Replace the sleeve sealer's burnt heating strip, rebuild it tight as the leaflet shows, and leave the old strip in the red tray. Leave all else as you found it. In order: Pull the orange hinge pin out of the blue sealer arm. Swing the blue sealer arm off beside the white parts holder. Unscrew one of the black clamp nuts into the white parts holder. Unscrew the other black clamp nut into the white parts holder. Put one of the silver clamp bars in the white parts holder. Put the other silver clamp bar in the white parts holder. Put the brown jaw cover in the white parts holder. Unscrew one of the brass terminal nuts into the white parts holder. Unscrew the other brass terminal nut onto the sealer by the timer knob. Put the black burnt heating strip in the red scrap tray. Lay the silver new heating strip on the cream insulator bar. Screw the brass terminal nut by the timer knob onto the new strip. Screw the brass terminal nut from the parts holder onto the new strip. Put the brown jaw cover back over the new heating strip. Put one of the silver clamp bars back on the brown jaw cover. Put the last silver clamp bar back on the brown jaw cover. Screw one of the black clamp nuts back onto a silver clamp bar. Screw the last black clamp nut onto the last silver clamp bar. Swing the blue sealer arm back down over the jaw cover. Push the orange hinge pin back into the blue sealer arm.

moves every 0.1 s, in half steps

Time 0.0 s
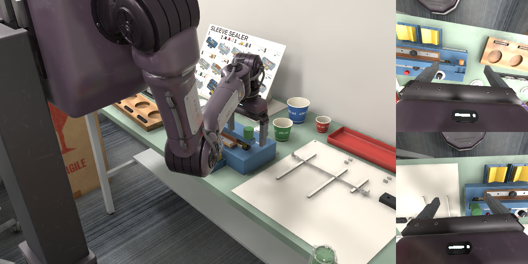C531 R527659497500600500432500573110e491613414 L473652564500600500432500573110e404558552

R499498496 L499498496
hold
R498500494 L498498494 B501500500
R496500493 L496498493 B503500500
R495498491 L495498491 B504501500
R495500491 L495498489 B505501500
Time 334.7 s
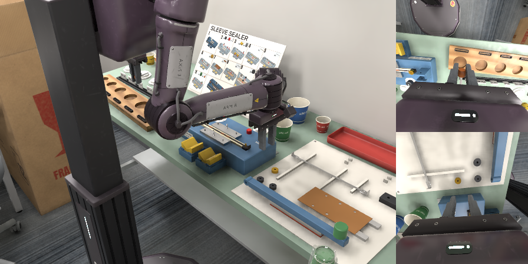C531 R542672506501600500422501438029e477612451 L436650586500600500436500577017e373547604

R445486546500516500500
R442494549500518500500
R442496551501518502500
R441496553501518502500
R441496553500520500500
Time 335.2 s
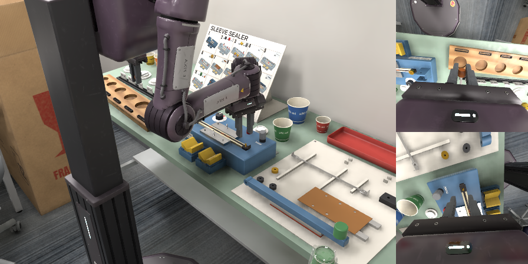C531 R526669521500600500412500452029e479612447 L437650586500600500436500577017e373547604

R443498553500520500500
R445500552501520502500
R449500551502522501500
R449500553502524499500
R450500555500524500500
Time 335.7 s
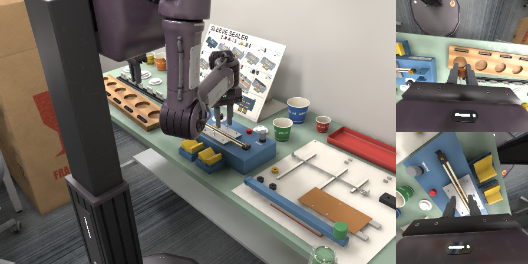C531 R513669534501600500405500469029e487614450 L437650586500600500436500577017e373547604

R450500557500524500500
R448498557502524501500
R448498557502524501500
R450498555500524500500
R456496549500522500500
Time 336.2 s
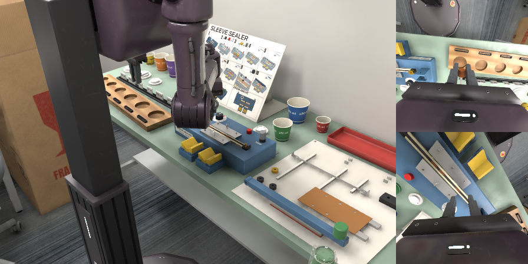C531 R497669552501600499400501495029e492614463 L437650586500600500436500577017e373547604

R467498537502518499500
R477504526502512501500
R484512515502508501500
R491514505
R498512499
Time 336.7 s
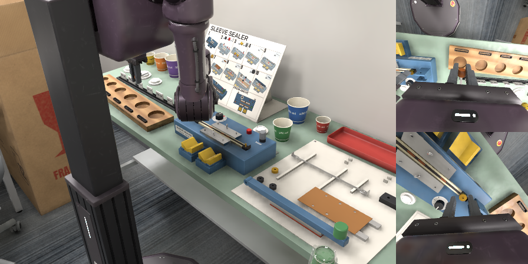C531 R491672559501600500400501506029e493614469 L437650586500600500436500577017e373547604

R499506496500500500500
R499500498
hold
hold
hold
R499500496
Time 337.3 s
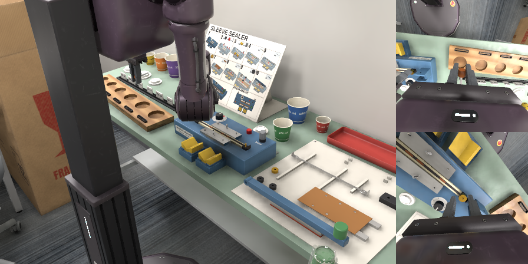C531 R491672559501600500400501506029e493614469 L437650586500600500436500577017e373547604

R497502497
R497506497
R499506498
R501508498
R499510498
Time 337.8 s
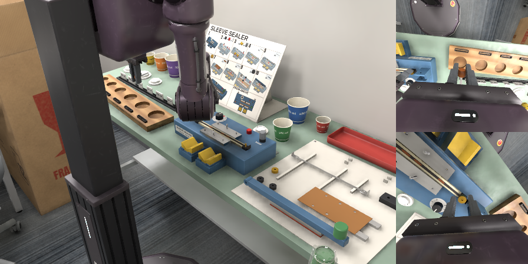C531 R491675559501600500400501506029e493614469 L437650586500600500436500577017e373547604

R499510498
R499508498
R499508498
R499506498
R499504498
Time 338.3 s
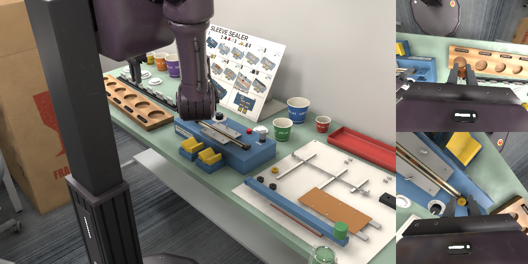C531 R491677559501600500400501506029e494614469 L437650586500600500436500577017e373547604

R499502498
hold
hold
R501500498500500500471
R501502498
hold
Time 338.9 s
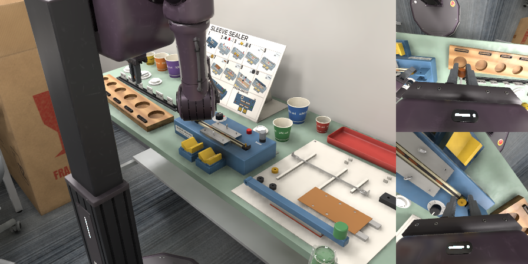C531 R491678560501600500400501506022e494614470 L437650586500600500436500577017e373547604

hold
R499498496
hold
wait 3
R501498496500492500500
R501498496500482500500
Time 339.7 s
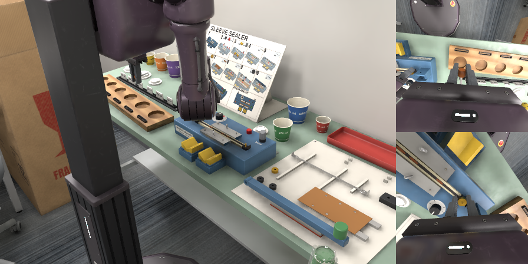C531 R491678560501600500400501502021e494614470 L437650586500600500436500577017e373547604

R501498496500474500500
R501500496500470500500
R501498498500468500500
R501498498500466500500
R501498498500466500500
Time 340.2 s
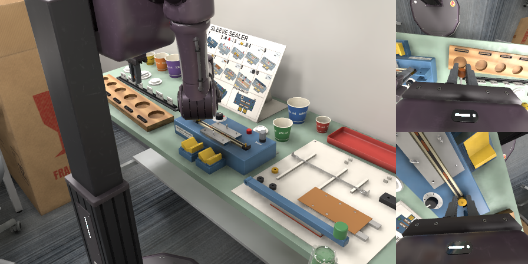C531 R491678560501600500404501473021e495614470 L437650586500600500436500577017e373547604

R501498498500468500500
R501498498500470500500
R501498498500468500500
R501500498500468500500
R501500498500468500500
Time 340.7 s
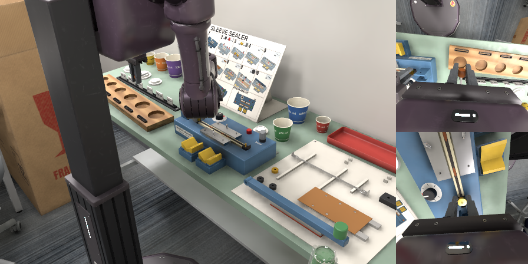C531 R491678560501600500417501445021e496614471 L437650586500600500436500577017e373547604

R501500498500468500500
R501498498500468500500
R501498498500470500500
R501498498500470500500
R501500498500468500500
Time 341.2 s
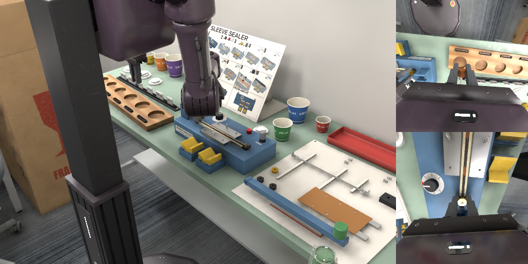C531 R492678560500600500437500422021e497613473 L437650586500600500436500577017e373547604

R501500498500468500500
R501500498500468500500
R501500498500468500500
R501500498500468500500
R501500498500468500500
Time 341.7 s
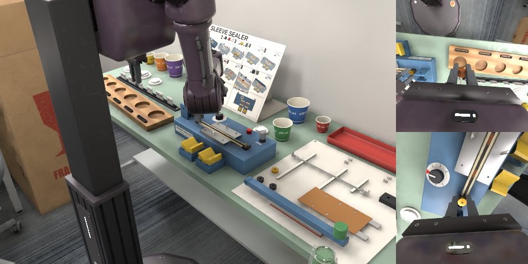C531 R492678560500600500464500407021e498613475 L437650586500600500436500577017e373547604

R501500498500468500500
R501500498500470500500
R501500498500474500500
R501498498500480500500
R501498498500488500500
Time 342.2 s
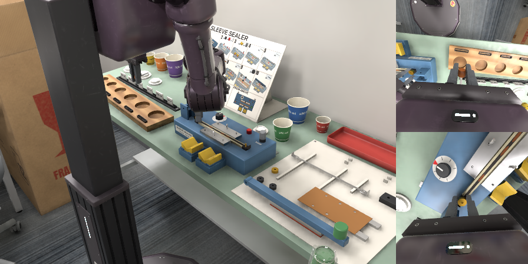C531 R492678561500600500487500401021e500612477 L437650586500600500436500577017e373547604

hold
hold
R501498498499502498515
R501498498499502498508
R501498498500500500500
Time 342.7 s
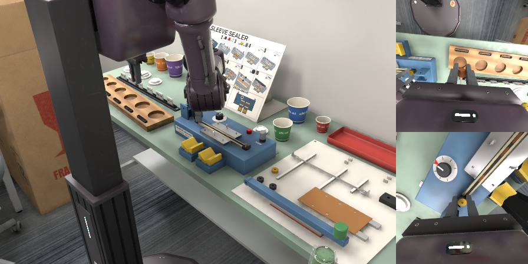C531 R492678561500600500487500401021e500612477 L436650586500600500436500577017e373547604

hold
hold
hold
hold
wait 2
R499500496500524500500
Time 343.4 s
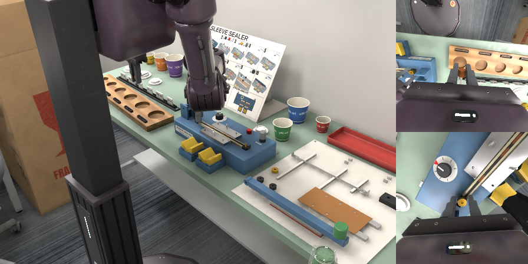C531 R492678561500600500488500401029e500612477 L437650586500600500436500577017e373547604

R499500496500550500500
R498498494502572499500
R498498492502586499500
R498500492500592500500
R498500494500592500500
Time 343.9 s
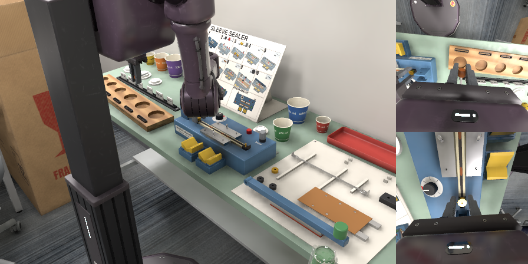C531 R492678560500600500421500439029e496613473 L437650586500600500436500577017e373547604

R497498497502592499500
R496498495500590500500
R496498495500576500500
R497500497502558499500
R499500498499532498500
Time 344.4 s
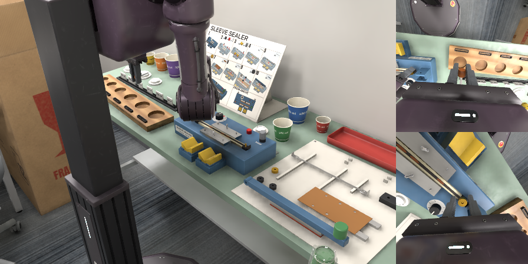C531 R491678559500600500400500504029e494614469 L437650586500600500436500577017e373547604

R499498498500510500500
hold
hold
R499500496500498500471
hold
R499498498
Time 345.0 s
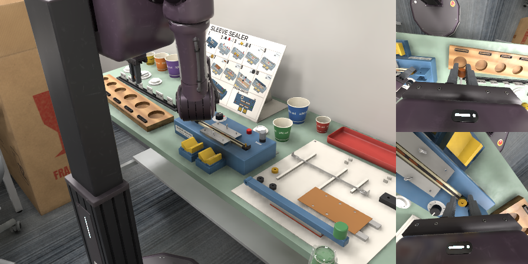C531 R491678559500600500400500506029e493614469 L437650586500600500436500577017e373547604

hold
hold
hold
hold
hold
R503500497500482500500
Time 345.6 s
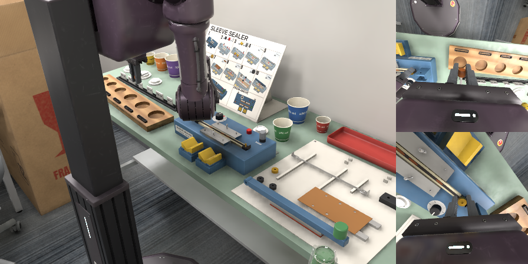C531 R491678559500600500400500504021e493614470 L436650586500600500436500577017e373547604

R503500497500460500500
R503500497500442500500
R503498497500430500500
R504498499500424500500
R504498499500424500500
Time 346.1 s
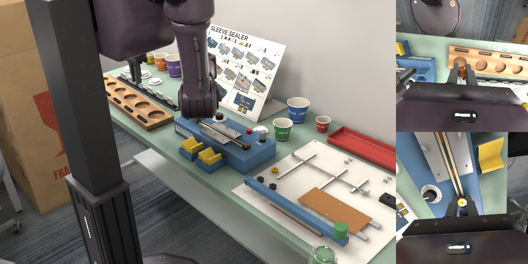C531 R491678560500600500416500446021e495614471 L437650586500600500436500577017e373547604

R504500499502426499500
R502500499502424499500
R502500499500424500500
R502500499499428498500
R502500499499438498500
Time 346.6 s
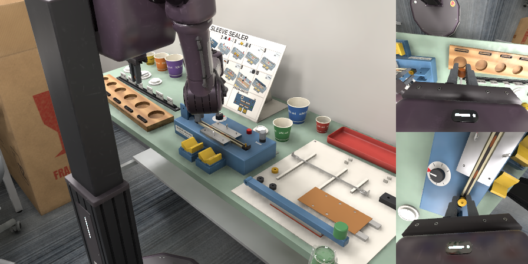C531 R492678561500600500471500404021e498613475 L437650586500600500436500577017e373547604

R502500499500452500500
R501500498500474500500
hold
hold
R501500498500500500515
R501500498500500500508
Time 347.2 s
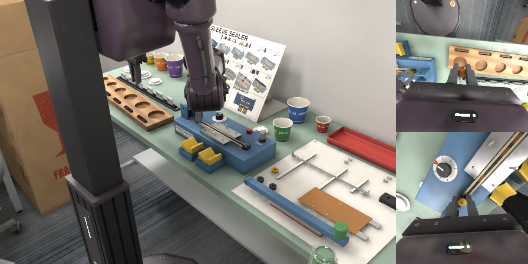C531 R492678561500600500488500401021e500612477 L436650586500600500436500577017e373547604

hold
R499498498
hold
hold
hold
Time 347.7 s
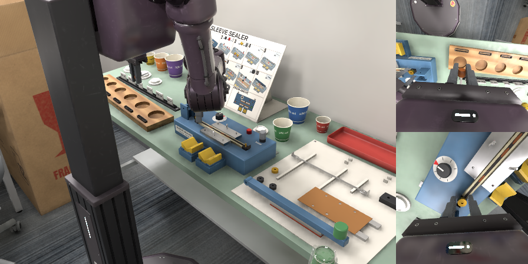C531 R492678561500600500488500401029e500612477 L437650586500600500436500577017e373547604

hold
hold
hold
R501498496500524500500
R501498496502550499500
R498500494502572499500
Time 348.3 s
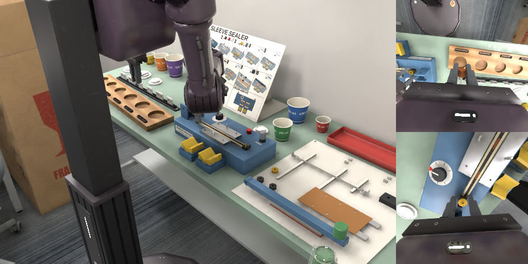C531 R492678561500600500463500407029e499613476 L437650586500600500436500577017e373547604

R498500492500586500500
R498498492500590500500
R498500494500592500500
R496500495500592500500
R495498497499590498500
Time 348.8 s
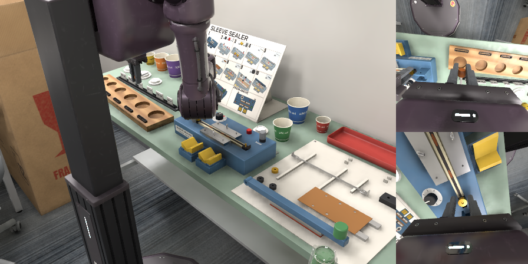C531 R491678560500600500405500470029e495614471 L437650586500600500436500577017e373547604

R495498497501576498500
R497500497502558499500
R499500496500532500500
R499498498500510500500
hold
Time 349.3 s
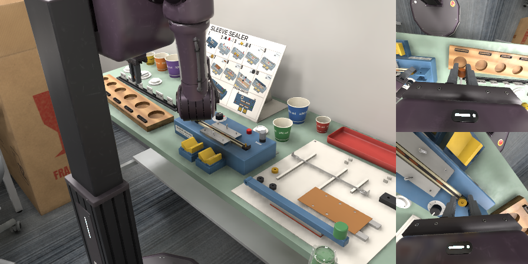C531 R491678560501600500400501506029e494614470 L437650586500600500436500577017e373547604

hold
R501498498500500500471
hold
hold
hold
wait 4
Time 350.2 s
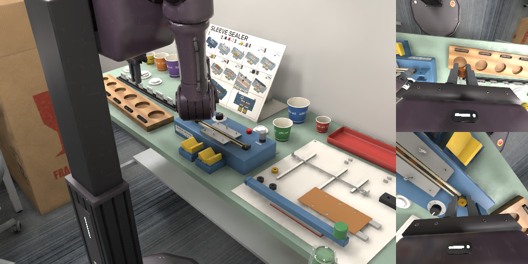C531 R491678560500600499400500506021e493614470 L436650586500600500436500577017e373547604

R503498497502480499500
R503498497502460499500
R503498497500442500500
R504498499500430500500
R504498499500426500500
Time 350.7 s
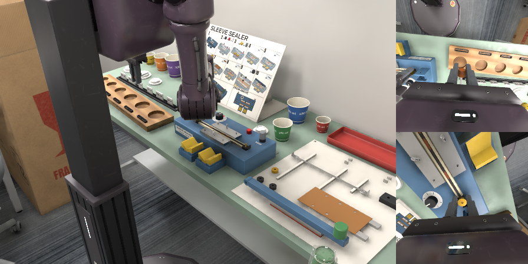C531 R491678560500600500406500466021e494614470 L437650586500600500436500577017e373547604

R504498499500424500500
R504498499500422500500
R502498501500422500500
R502498501500424500500
R502498501500426500500
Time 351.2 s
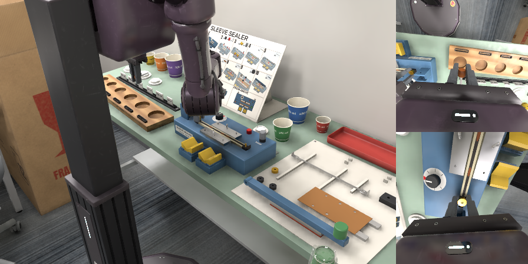C531 R492678560500600500452500412021e497613474 L437650586500600500436500577017e373547604

R502498499500436500500
R502498499500450500500
R502498499502472499500
hold
hold
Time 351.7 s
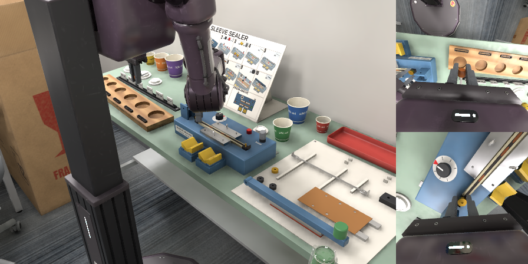C531 R492678561500600500487500401021e499612477 L436650586500600500436500577017e373547604

R501498498499498498514
R501498498499498498508
hold
hold
hold
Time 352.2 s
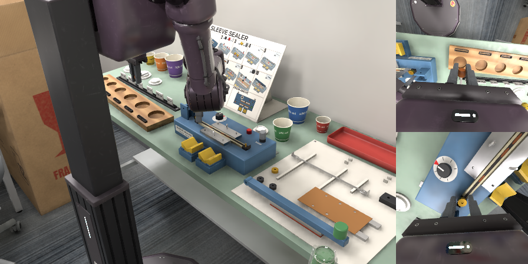C531 R492678561501600500488500401029e499612477 L437650586500600500436500577017e373547604

hold
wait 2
R499498496501524502500
R501500496502550501500
R498500494502572499500
R498500492499586498500
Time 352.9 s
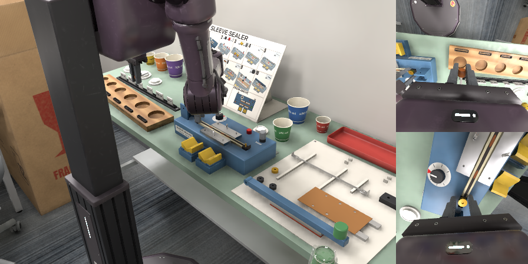C531 R492678561500600500456500410029e498613474 L437650586500600500436500577017e373547604

R496498493500592500500
R496500495500592500500
R496500495500592500500
R497498497502590499500
R497498497502576499500
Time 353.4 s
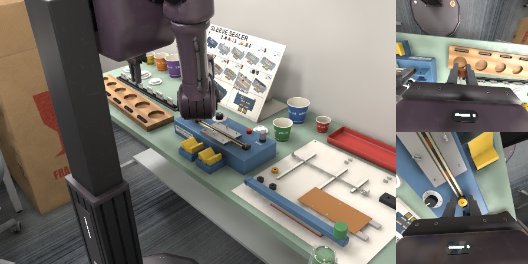C531 R491678560500600500402500478029e494614470 L437650586500600500436500577017e373547604

R497498497500558500500
R497498497500532500500
hold
R499500498
R499500498500500500500
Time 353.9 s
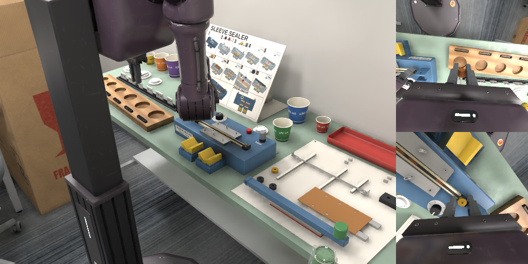C531 R491678560500600500400500506029e493614469 L437650586500600500436500577017e373547604

hold
R501498498500500500471
hold
hold
hold
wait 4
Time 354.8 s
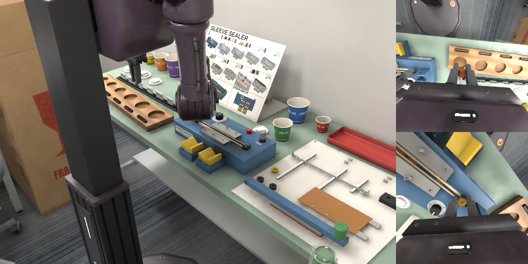C531 R491678560500600500400500506021e493614470 L436650586500600500436500577017e373547604

R501500498500480500500
R501500498500458500500
R503500497500442500500
R503500497500432500500
R504500499500426500500
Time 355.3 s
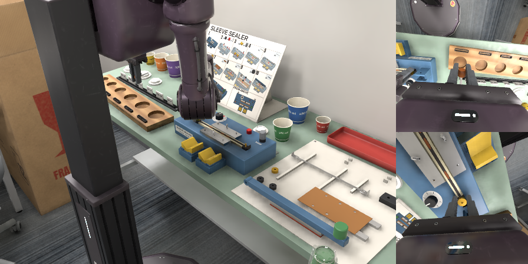C531 R491678560500600500406500465021e494614471 L437650586500600500436500577017e373547604

R504500499500424500500
R504500499500424500500
R504500499500424500500
R504500499500426500500
R502500501500428500500
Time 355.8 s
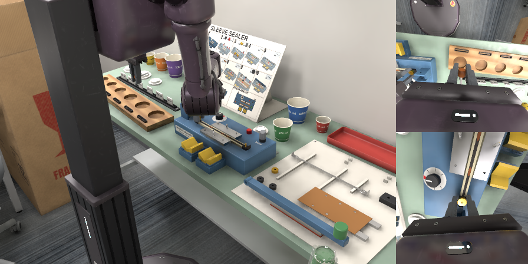C531 R492678560500600500453500412021e497613474 L437650586500600500436500577017e373547604

R502500499500438500500e520492525
R502500499500452500500
R502500499500472500500
hold
hold
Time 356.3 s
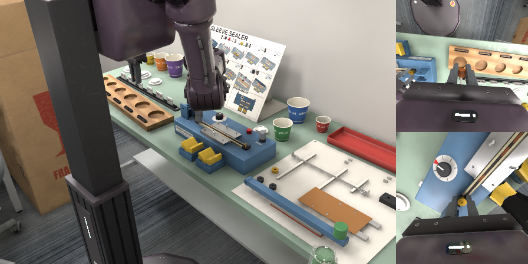C531 R492678561500600500488500401021e500612478 L436650586500600500436500577017e373547604

hold
R501500498502500499514
R501500498502500499508
hold
R501500498499502498500
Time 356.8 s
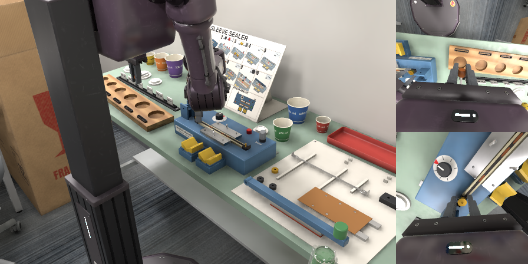C531 R492678561500600500488500401033e500612478 L437650586500600500436500577017e373547604

hold
hold
hold
hold
R499498496501524502500
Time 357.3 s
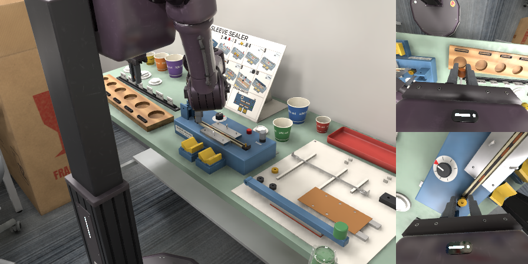C531 R492678561501600500485500401029e500612478 L437650586500600500436500577017e373547604

R500498494501550502500
R498498494500572500500
R498498494501586498500
R496500493501592498500
R496500493500592500500
